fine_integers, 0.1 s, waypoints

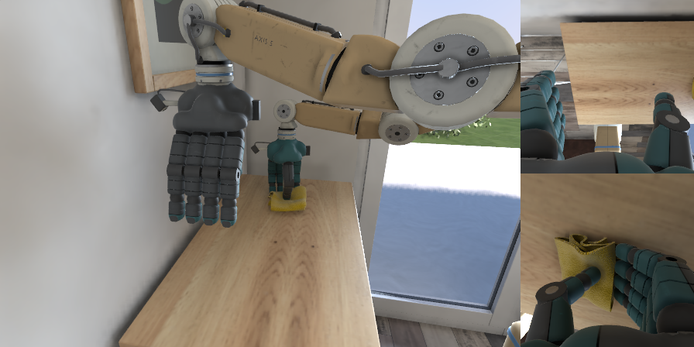R 612 -452 983, -3 13 -99, 25 -96 -13, 22, tips 0 -25 178, 43 24 183, 14 24 183, -14 24 183, -43 24 183. L 680 -7 1196, 0 0 -100, 0 -100 0, 156, tips 0 97 180, 43 -93 183, 14 -93 183, -14 -93 183, -43 -93 183. Camera 506 472 1423, 19 -91 -38, -98 -20 0
61209,-45163,98272,-29836,-3807,219,2243,0,-2470,17843,4273,2352,18252,1424,2352,18252,-1425,2352,18252,-4273,2352,18252,67970,-690,119598,-31384,-25,59,15640,0,9662,18023,4273,-9339,18342,1424,-9339,18342,-1424,-9339,18342,-4273,-9339,18342

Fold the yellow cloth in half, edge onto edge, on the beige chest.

61002,-44765,98101,-29932,-3806,204,0,0,-778,17229,4273,1510,18050,1424,1511,18050,-1424,1511,18050,-4273,1510,18050,68060,-756,119590,-31398,-16,27,15640,0,9662,18023,4273,-9339,18342,1425,-9339,18342,-1424,-9339,18342,-4273,-9339,18342
